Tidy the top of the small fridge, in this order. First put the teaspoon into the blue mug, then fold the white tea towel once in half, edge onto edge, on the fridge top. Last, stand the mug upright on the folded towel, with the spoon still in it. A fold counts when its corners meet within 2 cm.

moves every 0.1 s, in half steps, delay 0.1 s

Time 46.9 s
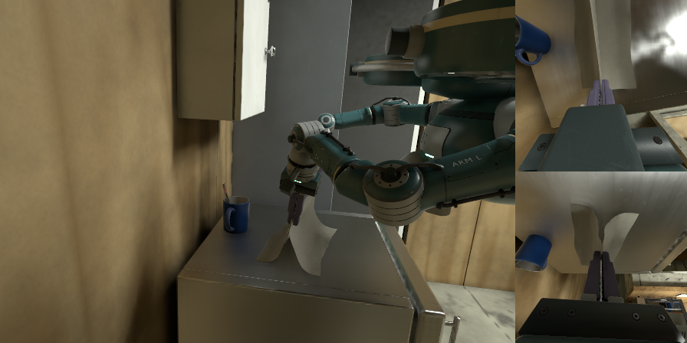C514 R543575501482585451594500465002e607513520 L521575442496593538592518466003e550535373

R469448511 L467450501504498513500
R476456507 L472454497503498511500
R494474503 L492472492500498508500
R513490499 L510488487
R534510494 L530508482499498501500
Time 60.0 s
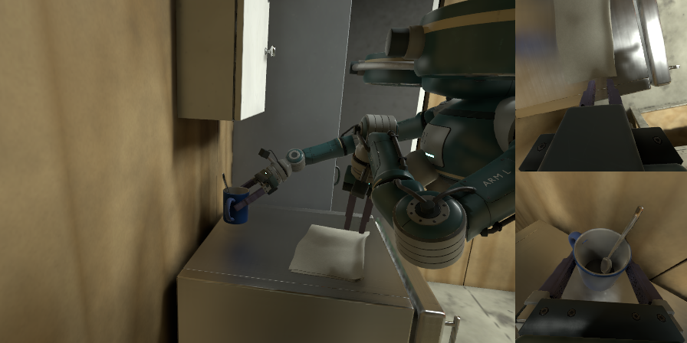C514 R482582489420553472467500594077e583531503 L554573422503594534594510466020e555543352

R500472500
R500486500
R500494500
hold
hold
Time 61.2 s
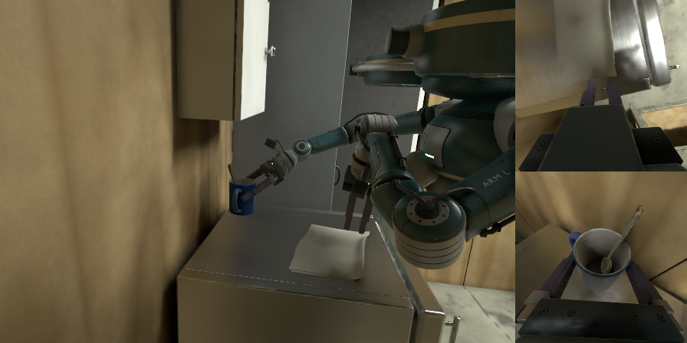C514 R490578486422554467461499592077e590524512 L554573422503594534594510466020e555543352

R596498458499476499500
R595498456499474499500
R595498456500474500500
R595496459500474500500
R596496458500474500500
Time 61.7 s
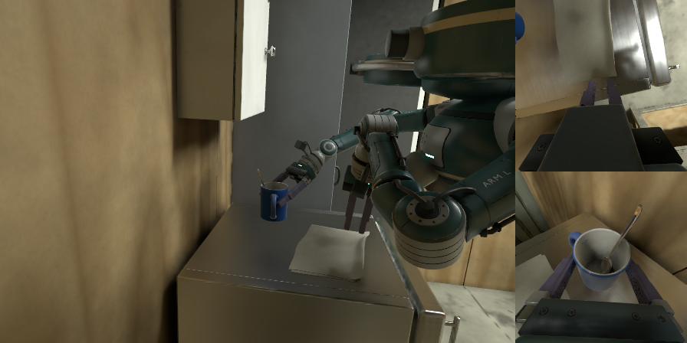C514 R515577475431555452443500582077e606522520 L554573422503594534594510466020e555543352

R596496458500476500500
R596498458499476501500
R596498458499474501500
R593498458499474501500
R585504463499478501500
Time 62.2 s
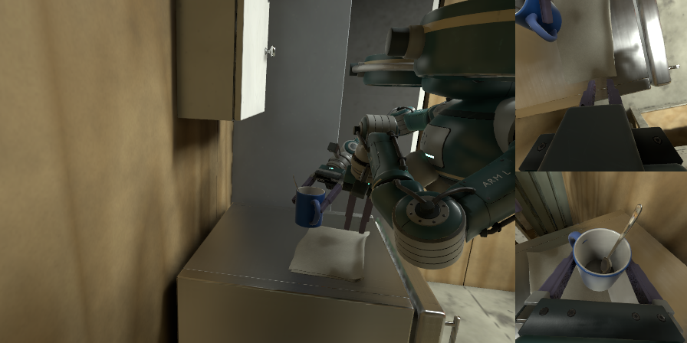C514 R540577465442554439427499568077e621520522 L554573422503594534594510466020e555543352

R571514469497482500500
R550528479497486500500
R525540489
R508540497
R503530500
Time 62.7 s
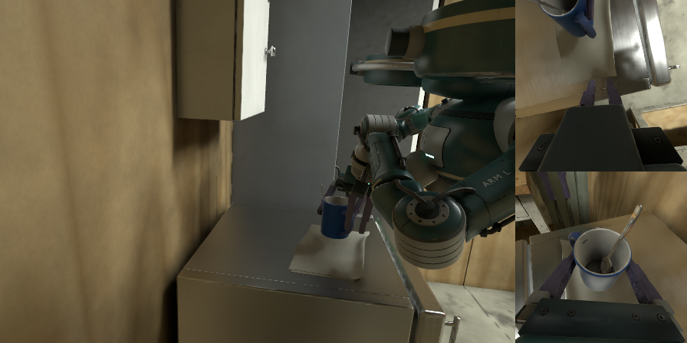C514 R553583459450553432420500559077e623521522 L554573422503594534594510466020e555543352

R501514501 L500500500
hold
R499500501
hold
hold
hold
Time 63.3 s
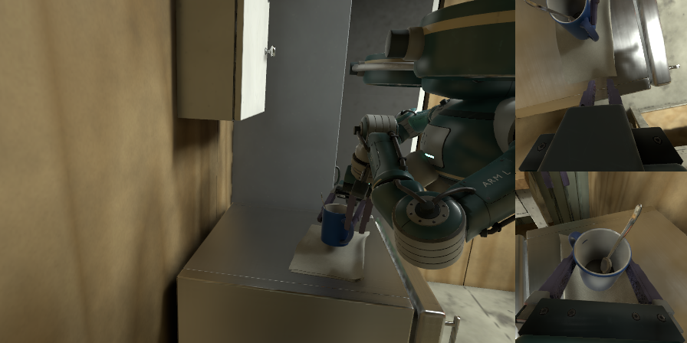C514 R553586459450553432420500559077e623522522 L554573422503594534594510466020e555543352

R500500500
R500504500
R500508500
R500510500
R500510500
R500510500
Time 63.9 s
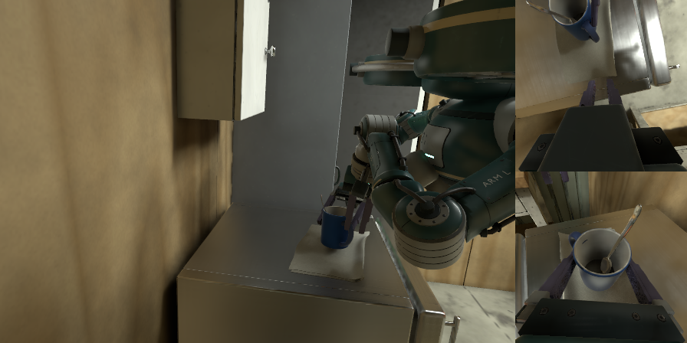C514 R553589459450553432419500559077e622524522 L554573422503594534594510466020e555543352

R499510501
R499510501
R500510500
R500510500
R501510501
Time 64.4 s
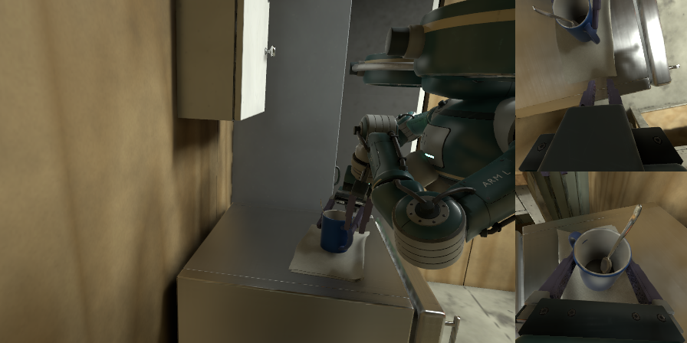C514 R553592459450553432419500559077e621526521 L554573422503594534594510466020e555543352

R501510501
R500510500
R500498500
hold
hold
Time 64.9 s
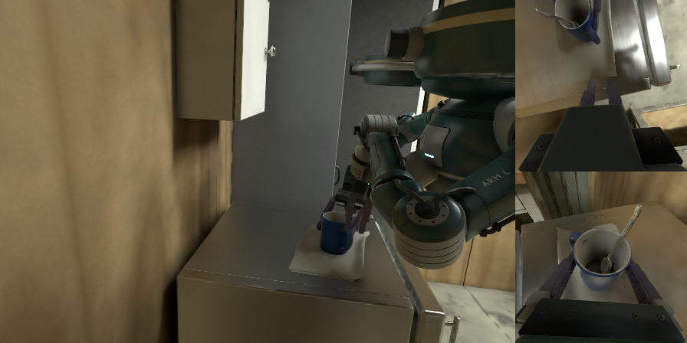C514 R553592459450553432420500559077e621526521 L554574422503594534594510466020e555543352

hold
hold
hold
R500500500500500500510
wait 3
Re506510497
hold
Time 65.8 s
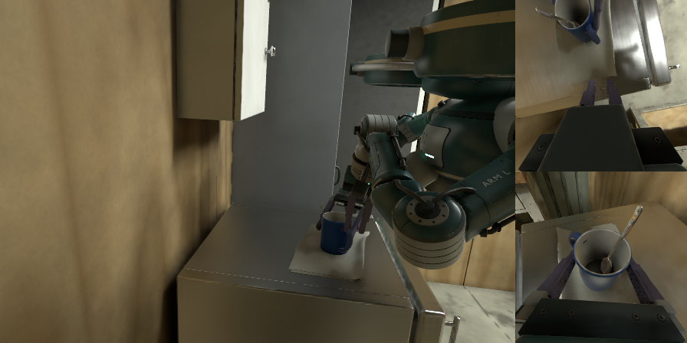C514 R553592459450553432419500559080e622527521 L554573422503594534594510466020e555543352

R500502500e514514497
Re513516496
hold
Re513514496
Re514518494
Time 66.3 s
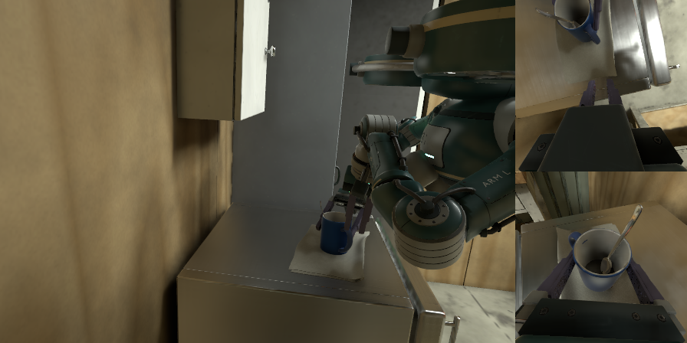C514 R553592459450553432419500559080e624530520 L554573422503594534594510466020e555543352

Re518520493
Re516518493
Re517520492
Re517524489
Re520528486
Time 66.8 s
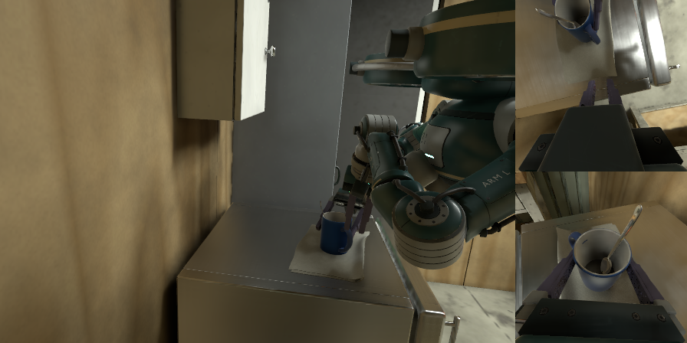C514 R553592459450553432419500559080e629535518 L554573422503594534594510466020e555543352

Re523532483
Re524538479
Re525544472
Re524548465
Re523550460
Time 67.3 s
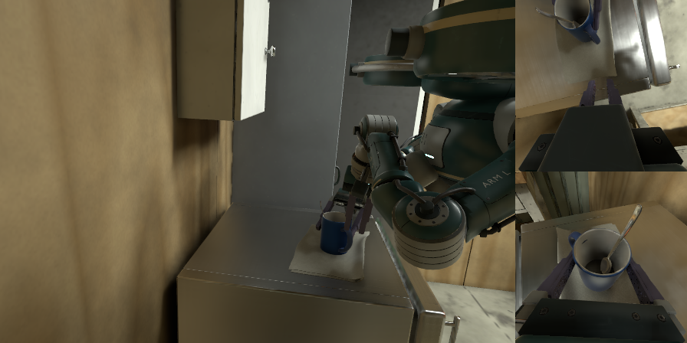C514 R553592459450553432419500559080e635545512 L554573422503594534594510466020e555543352

Re518554453
Re514554449
Re509554443
R500500500e504550442
R504500504e503532460
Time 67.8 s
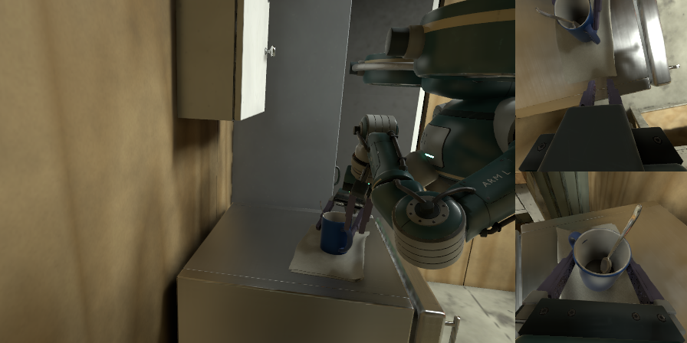C514 R553593459450553432420500559080e638559498 L554573422503594534594510466020e555543352

R508500511e506510486
R516500521e513494501
R521498530
R527494535
R530488538
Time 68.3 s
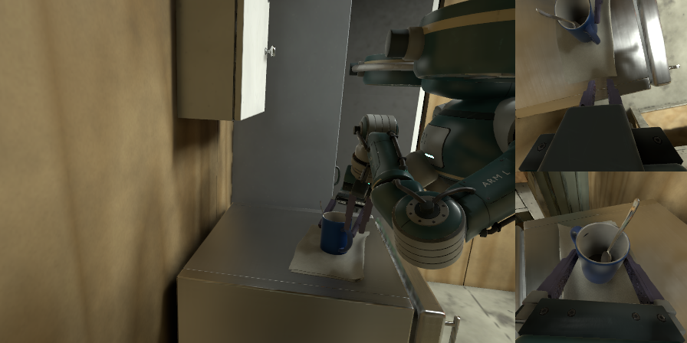C514 R556592464450553432420500559080e642558497 L554573422503594534594510466020e555543352

R528474540
R527460538
R527450538
R531450537
R541462541
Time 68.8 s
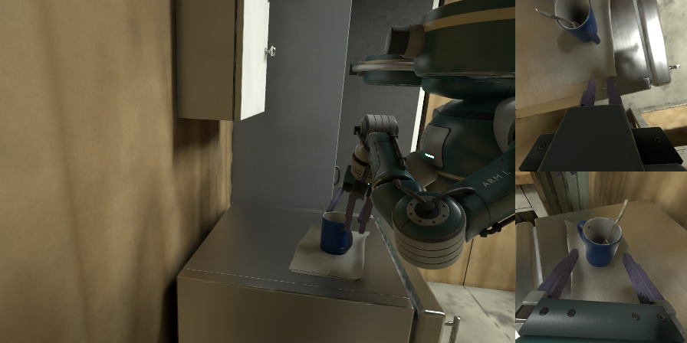C514 R564583474450553432420500560080e648552501 L554573422503594534594510466020e555543352

R552476544
R548488537
R538496527
R520500514
R507502504
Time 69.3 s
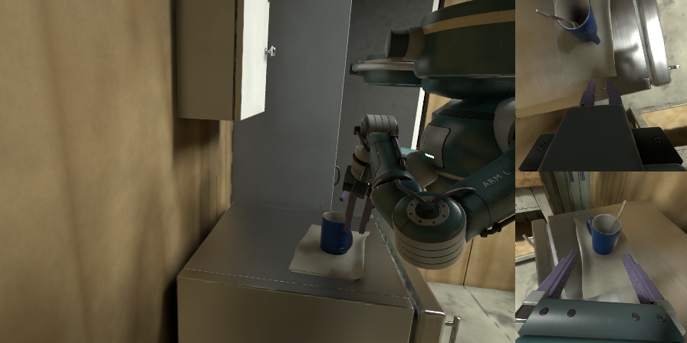C514 R575579483449553432420500560080e655549499 L554573422503594534594510466020e555543352

hold
hold
R500500500
hold
hold
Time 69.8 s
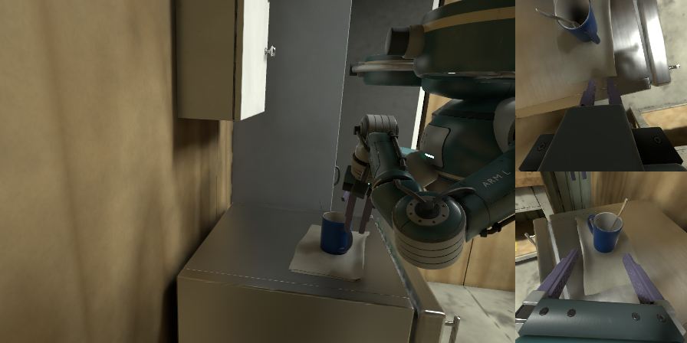C514 R575579483450553432420500559080e655549499 L554573422503594534594510466020e555543352

hold
hold
hold
hold
hold
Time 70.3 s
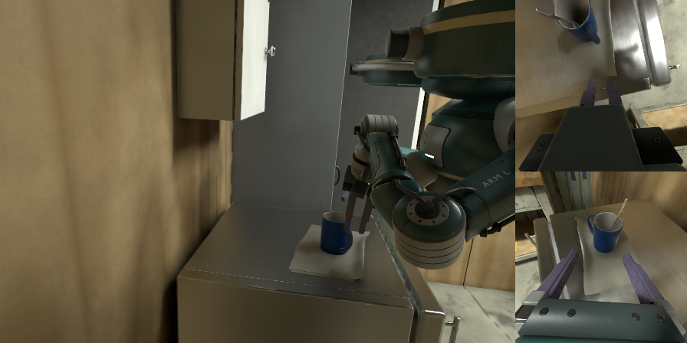C514 R575579483450553432420500559080e655549499 L554573422503594534594510466020e555543352

done
